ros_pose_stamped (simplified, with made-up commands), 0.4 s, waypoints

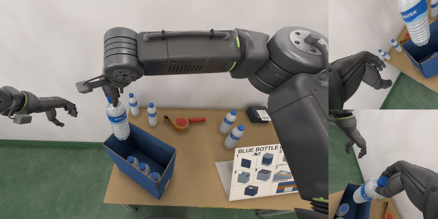R 426 170 517, -2 11 -99, 80 60 6, 22, tips 13 21 104, 18 56 105, 3 56 105, -10 51 102, -24 53 92. L 422 357 423, -2 1 -100, -91 41 2, 36, tips 13 -15 104, 17 -64 105, 3 -64 105, -10 -64 102, -23 -66 92. Base. Head 1 47. Camera 134 7 793, 68 1 -73, 2 -100 0
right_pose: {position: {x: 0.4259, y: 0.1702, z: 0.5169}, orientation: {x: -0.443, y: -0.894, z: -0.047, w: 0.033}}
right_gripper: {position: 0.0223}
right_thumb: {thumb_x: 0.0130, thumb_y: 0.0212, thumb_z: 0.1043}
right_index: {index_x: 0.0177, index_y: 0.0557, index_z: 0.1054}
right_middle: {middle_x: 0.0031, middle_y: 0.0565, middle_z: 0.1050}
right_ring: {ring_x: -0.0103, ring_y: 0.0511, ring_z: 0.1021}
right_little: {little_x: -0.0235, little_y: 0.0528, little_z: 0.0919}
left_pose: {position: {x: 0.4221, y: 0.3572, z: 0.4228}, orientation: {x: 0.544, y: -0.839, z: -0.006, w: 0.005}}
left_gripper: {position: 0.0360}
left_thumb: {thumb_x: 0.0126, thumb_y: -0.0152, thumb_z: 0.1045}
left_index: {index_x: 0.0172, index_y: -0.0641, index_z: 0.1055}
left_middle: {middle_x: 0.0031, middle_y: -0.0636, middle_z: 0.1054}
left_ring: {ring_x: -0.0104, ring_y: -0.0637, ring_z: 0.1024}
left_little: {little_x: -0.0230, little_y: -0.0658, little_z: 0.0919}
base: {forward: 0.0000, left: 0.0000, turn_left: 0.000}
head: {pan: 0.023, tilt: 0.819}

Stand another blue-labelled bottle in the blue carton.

right_pose: {position: {x: 0.4195, y: 0.1868, z: 0.5189}, orientation: {x: -0.449, y: -0.891, z: -0.051, w: 0.033}}
right_gripper: {position: 0.0073}
right_thumb: {thumb_x: 0.0140, thumb_y: 0.0402, thumb_z: 0.0983}
right_index: {index_x: 0.0168, index_y: 0.0459, index_z: 0.1025}
right_middle: {middle_x: 0.0039, middle_y: 0.0476, middle_z: 0.1019}
right_ring: {ring_x: -0.0103, ring_y: 0.0519, ring_z: 0.1021}
left_pose: {position: {x: 0.4191, y: 0.3861, z: 0.4318}, orientation: {x: 0.597, y: -0.802, z: 0.003, w: 0.001}}
left_thumb: {thumb_x: 0.0126, thumb_y: -0.0143, thumb_z: 0.1045}
left_index: {index_x: 0.0174, index_y: -0.0648, index_z: 0.1057}
left_middle: {middle_x: 0.0031, middle_y: -0.0635, middle_z: 0.1054}
left_ring: {ring_x: -0.0104, ring_y: -0.0632, ring_z: 0.1023}
left_little: {little_x: -0.0230, little_y: -0.0659, little_z: 0.0919}
head: {pan: 0.020, tilt: 0.819}
